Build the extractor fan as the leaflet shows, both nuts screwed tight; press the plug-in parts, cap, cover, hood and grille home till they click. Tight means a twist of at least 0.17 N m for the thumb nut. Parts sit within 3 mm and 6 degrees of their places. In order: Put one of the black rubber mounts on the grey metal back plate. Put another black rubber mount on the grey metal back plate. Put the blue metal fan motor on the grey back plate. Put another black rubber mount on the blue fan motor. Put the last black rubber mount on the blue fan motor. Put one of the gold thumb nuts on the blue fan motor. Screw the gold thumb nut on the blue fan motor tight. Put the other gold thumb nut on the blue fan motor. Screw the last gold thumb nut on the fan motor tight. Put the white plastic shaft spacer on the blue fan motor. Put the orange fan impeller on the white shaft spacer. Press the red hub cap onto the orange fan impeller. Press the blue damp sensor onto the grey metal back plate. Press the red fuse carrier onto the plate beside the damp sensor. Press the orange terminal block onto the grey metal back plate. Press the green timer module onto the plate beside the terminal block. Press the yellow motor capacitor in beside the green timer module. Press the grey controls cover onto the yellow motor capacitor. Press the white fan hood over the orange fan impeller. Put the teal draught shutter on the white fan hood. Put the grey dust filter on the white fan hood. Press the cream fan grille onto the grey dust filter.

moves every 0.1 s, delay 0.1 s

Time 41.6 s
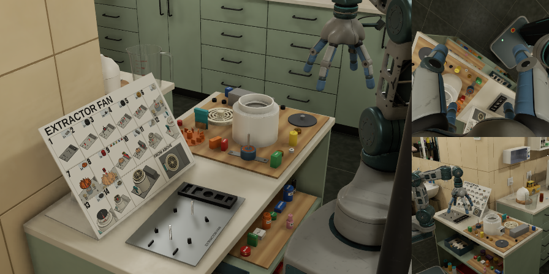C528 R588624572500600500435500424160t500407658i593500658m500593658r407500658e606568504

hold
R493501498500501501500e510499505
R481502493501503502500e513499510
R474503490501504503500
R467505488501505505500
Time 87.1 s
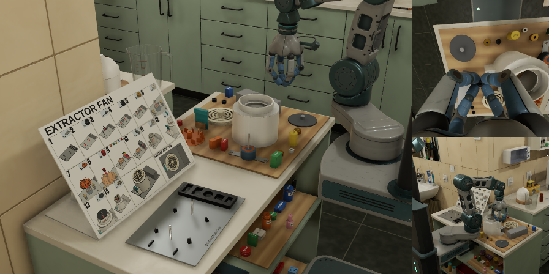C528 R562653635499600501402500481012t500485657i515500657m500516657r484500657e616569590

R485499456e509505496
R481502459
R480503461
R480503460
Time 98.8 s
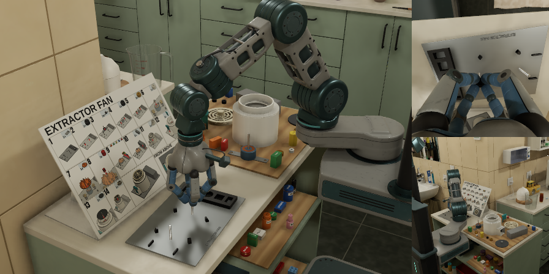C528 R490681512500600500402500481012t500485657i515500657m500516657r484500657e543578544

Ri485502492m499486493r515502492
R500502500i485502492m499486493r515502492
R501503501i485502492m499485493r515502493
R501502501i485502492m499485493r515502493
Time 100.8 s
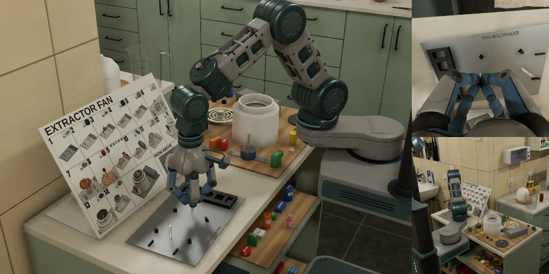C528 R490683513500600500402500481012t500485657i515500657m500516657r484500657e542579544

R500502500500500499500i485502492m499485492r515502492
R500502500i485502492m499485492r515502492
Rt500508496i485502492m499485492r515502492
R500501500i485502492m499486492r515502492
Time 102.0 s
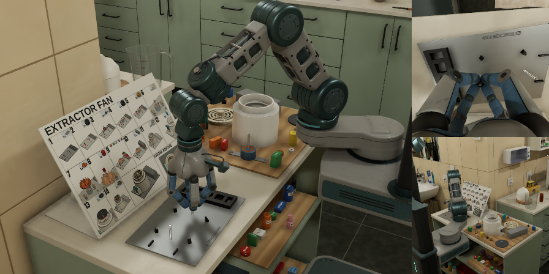C528 R490685513501600500402501481012t500485657i515500657m500516657r484500657e541580543

R500502500i485502492m499485493r515502492
Ri485502492m499485493r515502492
R500502500i485502492m499485493r515502492
R500502500i485502492m499485492r515502492
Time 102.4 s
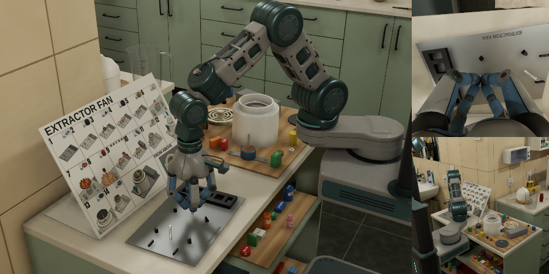C528 R490686513501600500402501481012t500485657i515500657m500516657r484500657e541580543

Ri485502492m499485492r515502492
R500501500i485502492m499485492r515502492
R500502500i485502492m499485492r515502492
R500502500i485502492m499485492r515502492
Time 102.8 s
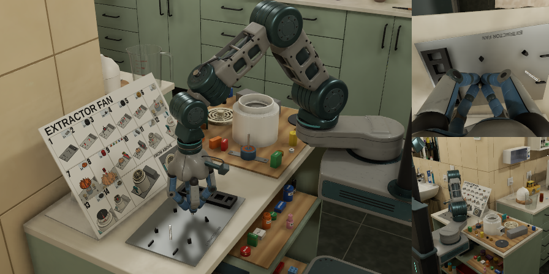C528 R490687513500600500402501481012t500485657i515500657m500516657r484500657e540580543

R500502500i485502492m499485492r515502492
R500502500i485502492m499485492r515502492
R500502500i485502492m499485492r515502492
R500502500i485502492m499485492r515502492
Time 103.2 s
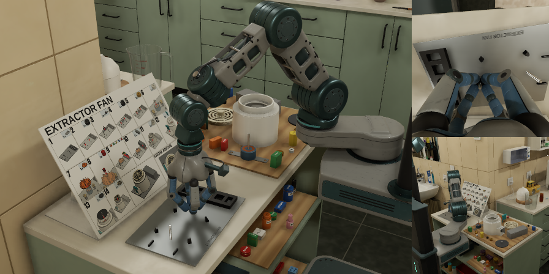C528 R490688513501600500402501481012t500485657i515500657m500516657r484500657e540581542

Ri485502492m499485492r515502492
R500502500i485502492m499485492r515502492
R500502500i485502492m499485492r515502492
R500502500i485502492m499485492r515502492
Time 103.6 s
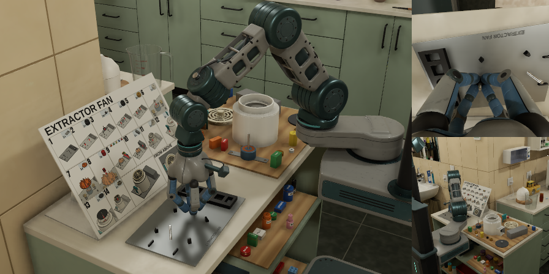C528 R490689513501600500402501481012t500485657i515500657m500516657r484500657e540581542

R500502500i485502492m499485492r515502492
R500502500i485502492m499485492r515502492
R500502500i485502492m499485492r515502492
Ri485502492m499485492r515502492
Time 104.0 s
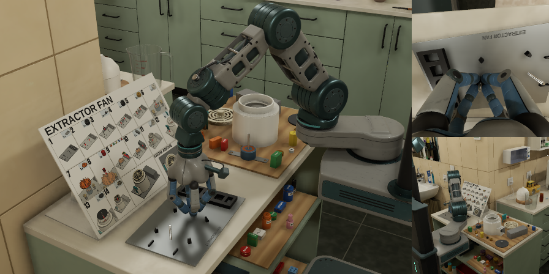C528 R490689513501600500402501481012t500485657i515500657m500516657r484500657e539581542

R500501500i485502492m499485492r515502492
R500502500i485502492m499485492r515502492
R500502500t500507497i485502492m499485492r515502492
R500502500i485502492m499485492r515502492
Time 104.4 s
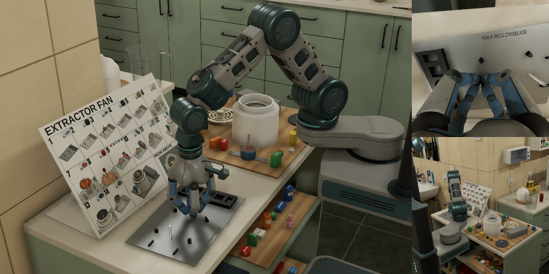C528 R490690513501600500402501481012t500485657i515500657m500516657r484500657e539581542

Ri485502492m499485492r515502492
R500502500i485502492m499485491r515502491
R500502500i485502492m499485492r515502492
R500502500t500508496i485502492m499485492r515502492
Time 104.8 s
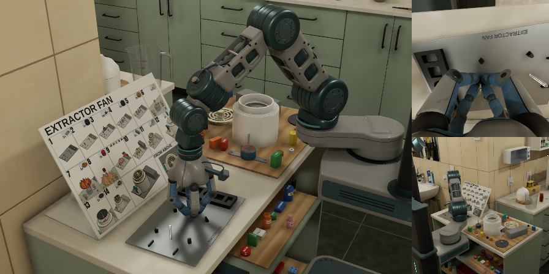C528 R490691513501600500402501481012t500485657i515500657m500516657r484500657e539582542

R500502500i485502492m499486492r515502492
R500502500i485502492m499485492r515502492
R500502500i485502492m499485492r515502492
R500503501500500499500i485502492m499485492r515502492
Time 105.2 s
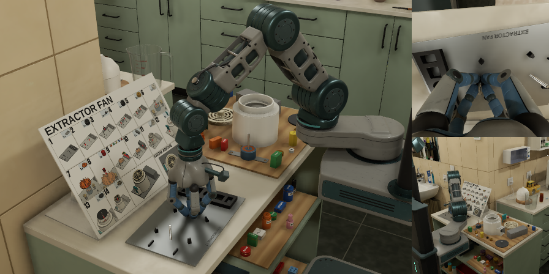C528 R490691513500600500402500481012t500485657i515500657m500516657r484500657e538582542

Ri485502492m499485492r515502492
Ri485502492m499485492r515502492
R500503501499500500500i485501492m499485492r515501492
R500502501i485501492m499485492r515501492
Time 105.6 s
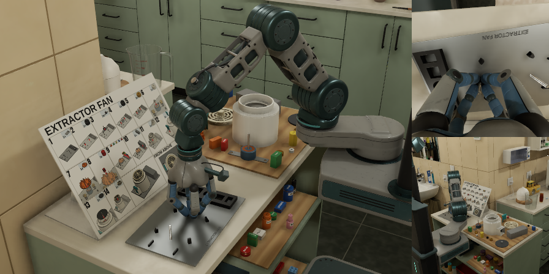C528 R489691513501600500402501481012t500485657i515500657m500516657r484500657e538582542

R500502500499500500500i485501492m499485492r515501492
R500500500500500500500i485501492m499485492r515501492
Ri485501492m499485492r515501492
Ri485501492m499485492r515501492
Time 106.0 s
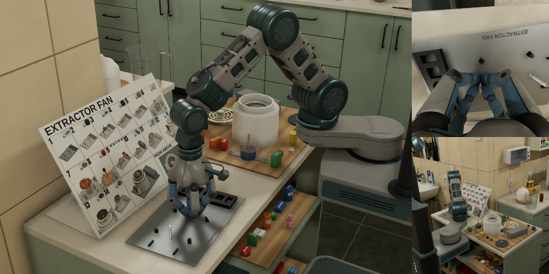C528 R489691513501600499402500481012t500485657i515500657m500516657r484500657e538582542

Ri485501492m499485492r515501492
Ri485501492m499485492r515501492
Rt500506497i489501494m499489494r512501494
Rt500502499i496500498m500496498r504500498
Rt500499500i501500500m500501500r499500500
Rt500497500i503500500m500503500r497500500
Rt500495500i505500500m500505500r495500500
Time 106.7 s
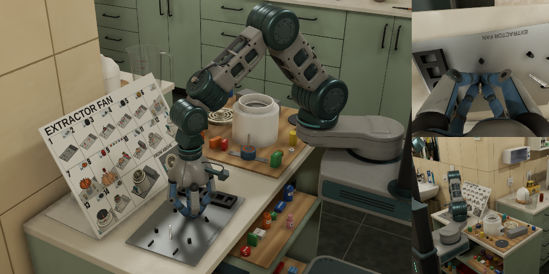C528 R489691513501600499402500481014t500484657i516500657m500517657r483500657e538582542

Rt500494500i507500500m500506500r494500500
Ri505500500m500506500r493500500
Rm500505500
Rm500502500r496500500
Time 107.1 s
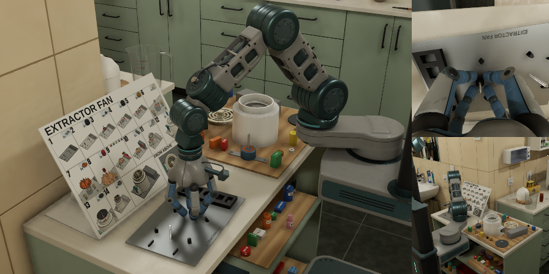C528 R489691513501600499402500481026t500478657i522500657m500522657r477500657e538582542

Rm500500501r500500501
Rt500502499i496500498m500496499r504500499
Rt500506498i490500496m500491497r509500497
Rt500509496i486500494m500487494r513500494
R500498500t500498501i504500501m500502501r499500501
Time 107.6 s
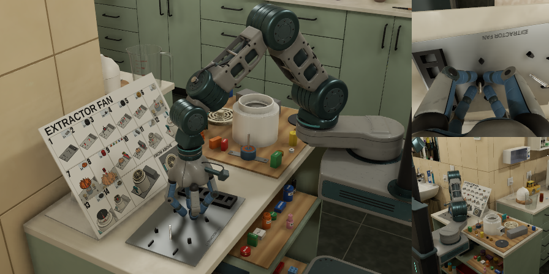C528 R489691513501600499402500481022t500479656i519500656m500521656r478500656e538582542

R500488500i509500503m500507503r495500503
R500477501t500493503i510500504m500508504r494500504
R500471501501500501500t500497501i504500502m500504502r497500502
R502471502t500499500m500501500
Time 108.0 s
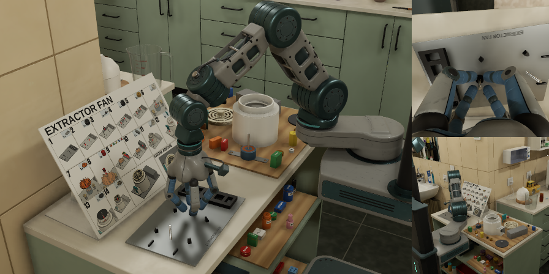C528 R490686513501600499402500481026t500477657i523500657m500522657r478500657e541580543

R507473507t500501500i499500500
R512475515r501500500
R515476519
R516477519
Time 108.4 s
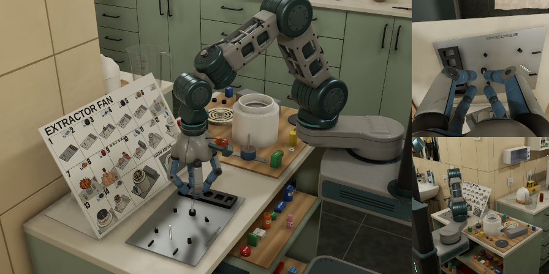C528 R492675517499600500402499481027t500477658i523500658m500523657r477500658e548575548

R521481523501498499500
R526486530501497499500
R529490532500496500500
R531491532500495500500
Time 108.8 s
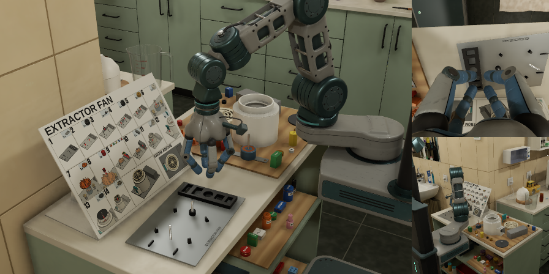C528 R501666527500600500402500479027t500477658i523500658m500523657r477500658e559570557

R531491532500495499500
R530491532500496499500
R529492532500496499500
R530492532501496499500
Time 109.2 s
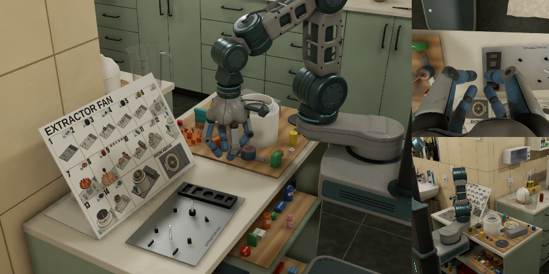C528 R514662541499600499404499472027t500477658i523500658m500523657r477500658e574567570

R530491532501496499500
R530492533500496499500
R529494534500495499500
R529495535500495499500
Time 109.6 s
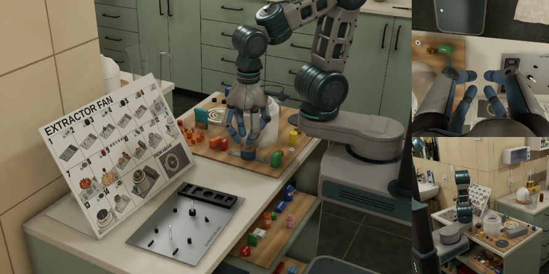C528 R527659555499600500406499466027t500477658i523500658m500523657r477500658e590569581

R529496536501495499500e534506527
R529496536501496499500e531504530
R529496536500496499500e531502528
R529495535500495499500e533501523
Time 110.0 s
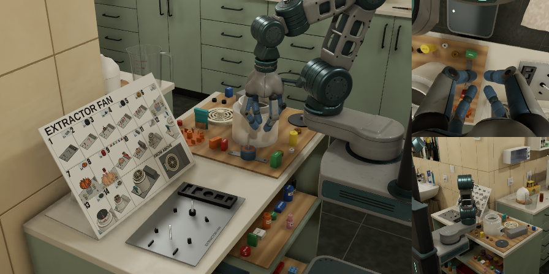C528 R540657570499600500409499459027t500477658i523500658m500523657r477500658e606572592

R529496536500495499500e534499518
R529496536500496500500e534498512
R529496536500496500500e535498506
R528497535500496499500e532497500
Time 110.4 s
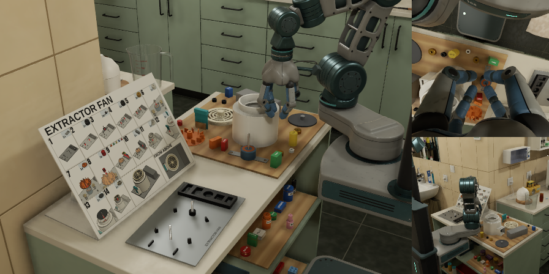C528 R552655585499600500412499453027t500477658i523500658m500523657r477500658e621572600

R524501532501496499500
R518504529501497500500e517495494
R515506528500497500500
R515506527500497500500
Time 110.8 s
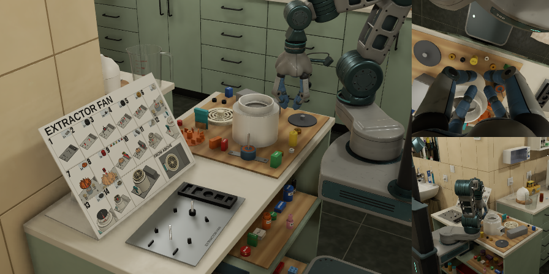C528 R563655599499600500415499448027t500477658i523500658m500523657r477500658e632570599

R515506526501497500500
R514507525501497499500
R509511516e499495499
R503516506
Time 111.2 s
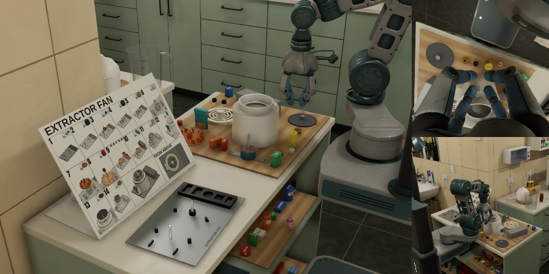C528 R569658611500600500418500443027t500477658i523500658m500523657r477500658e635569595

R501519501
R499519501
R499519502
R500518502
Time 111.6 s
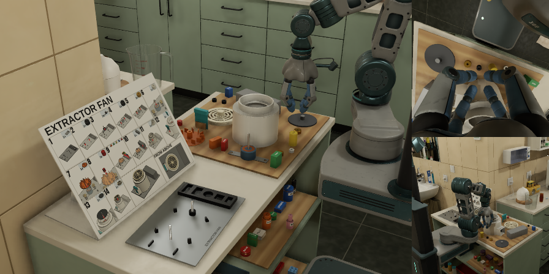C528 R570666612501600500418500443027t500477658i523500658m500523657r477500658e632568596

R500511501
hold
R500500500500500501500
hold
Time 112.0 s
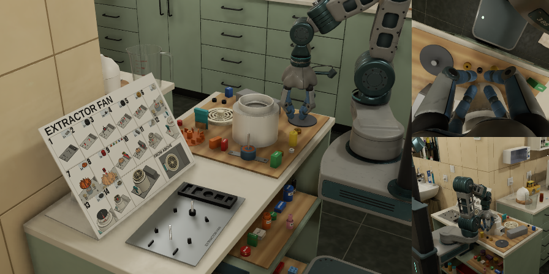C528 R570671613500600500418500443027t500477658i523500658m500523657r477500658e629568597

hold
hold
R499508500
R498517500
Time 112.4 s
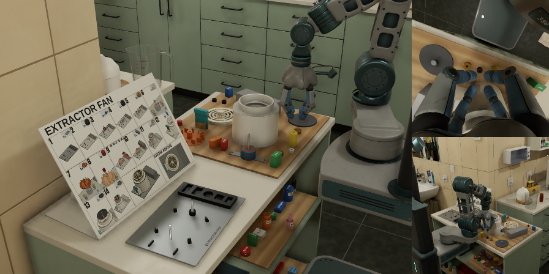C528 R570671613500600500418500443027t500477658i523500658m500523657r477500658e629568597

R498521500
R498521500500499500500
R498521501
R497519501e484503506
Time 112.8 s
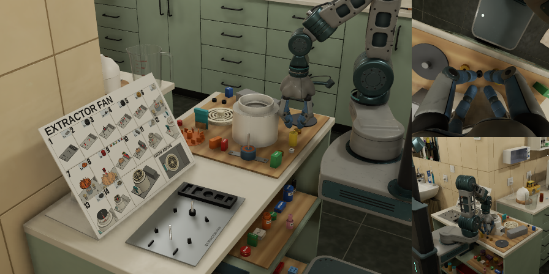C528 R569680613500600500418500443027t500477658i523500658m500523657r477500658e622567599

R498511500
hold
R500500500
hold
